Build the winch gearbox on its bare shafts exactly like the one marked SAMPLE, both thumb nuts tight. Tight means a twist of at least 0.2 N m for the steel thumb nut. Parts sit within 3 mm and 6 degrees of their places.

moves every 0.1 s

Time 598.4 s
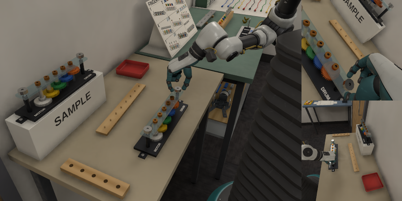C537 R526631446500600500400500503016t506524625i524566626m507544573r490540566l479540560e621590484

Rt488509500i510492500
Rt497510499i503491499
Rt505511499i496490498
Rt509510499i494489497
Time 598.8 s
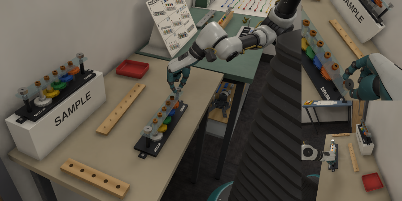C537 R526631446500600500400500503001t500535624i530556625m507544573r490540566l479540560e621590484

Rt509505500i495493498
Ri495494498
Rt509504500
Rt510504499i494495497
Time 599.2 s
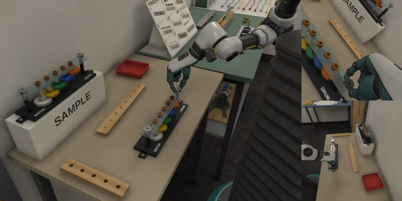C537 R526631446500600500400500503003t502533625i527558626m507544573r490540566l479540560e621589484

Rt511504498i493495497
Rt512505498i493494497
Rt512507498i493493497
Rt511508498i495492497
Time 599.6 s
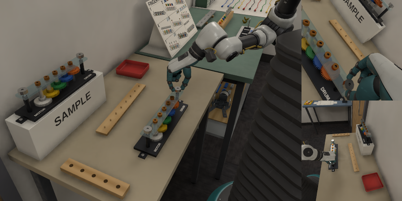C537 R526631446500600500400500503010t510528625i519562626m507544573r490540566l479540560e621590484

hold
Rt505499500i498501500
Rt503496500i499504500
R500499498t502495500i500505500
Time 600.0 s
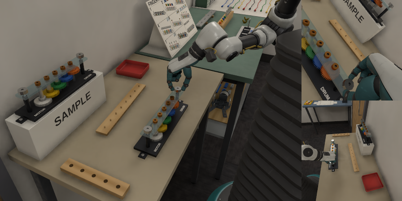C537 R526631446500600500400500503014t515525625i515565626m507544573r490540566l479540560e621589484

Rt496497500i504503500
Rt489501500i510499500
Rt484506500i514494500
Rt486508500i513492500
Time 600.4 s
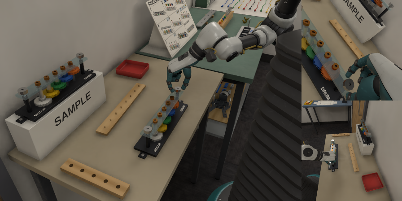C537 R526631446500600500400500503013t503526625i528564626m507544573r490540566l479540560e621590484

Rt494509499i506492499
Rt503510499i499491498
Rt508511499i494489498
Rt509506500i494492498
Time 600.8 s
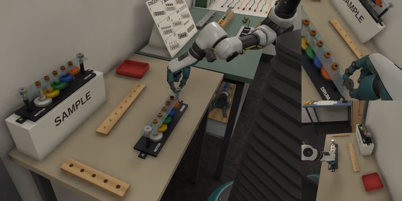C537 R526631446500600500400500503000t501534624i530556625m507544573r490540566l479540560e621589484

hold
hold
Rt508505500i496494498
hold
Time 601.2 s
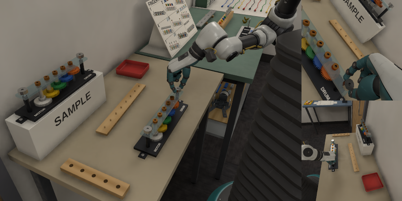C537 R526631446500600500400500503002t502533625i528557626m507544573r490540566l479540560e621589484

Rt508505499
Ri496494497
Rt508506499
Ri496494497
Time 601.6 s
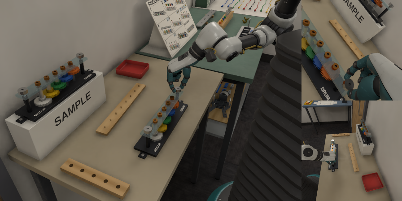C537 R526631446500600500400500503005t504531625i526559625m507544573r490540566l479540560e621589484

Rt500499500i499501500
Rt498497500i501503500
Rt497496500i503504500
Rt497497500i503502500
